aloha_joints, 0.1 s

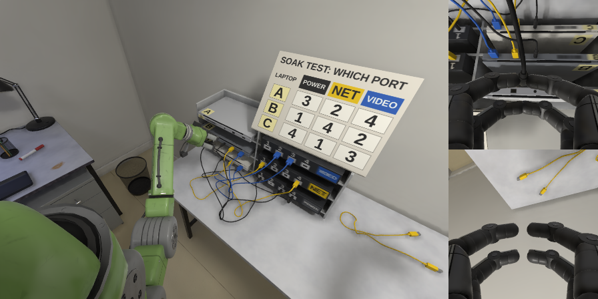R joints 26 -24 96 67 39 -126 -39, 506 -429 1101, 50 -35 -79, 57 82 0, 8, tips 18 -12 131, 18 12 131, -18 12 130, -18 -13 131. L joints 28 3 59 62 67 -104 -94, 658 346 1036, 73 -26 -64, 32 95 -1, 5, tips 18 10 131, 18 -11 131, -18 -5 129, -18 5 130. Torso joints 682. Base. Head 25 41. Camera 109 36 1537, 68 32 -66, 42 -91 0
[0.494, 0.057, 1.035, 1.078, 1.177, -1.815, -1.648, 0.04, 0.018, 0.010, 0.131, 0.018, -0.011, 0.131, -0.018, -0.005, 0.129, -0.018, 0.005, 0.130, 0.450, -0.424, 1.667, 1.176, 0.677, -2.197, -0.684, 0.07, 0.018, -0.012, 0.131, 0.018, 0.012, 0.131, -0.018, 0.012, 0.130, -0.018, -0.013, 0.131, 0.682, 0.000, 0.000, 0.000, 0.434, 0.721]

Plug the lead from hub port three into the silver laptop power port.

[0.469, 0.168, 0.940, 1.008, 1.077, -1.688, -1.689, 0.00, 0.018, -0.008, 0.117, 0.018, 0.016, 0.109, -0.018, 0.020, 0.109, -0.018, -0.020, 0.109, 0.449, -0.423, 1.666, 1.175, 0.676, -2.197, -0.684, 0.07, 0.018, -0.012, 0.131, 0.018, 0.013, 0.130, -0.018, 0.011, 0.130, -0.018, -0.013, 0.131, 0.682, 0.000, 0.000, 0.000, 0.433, 0.722]
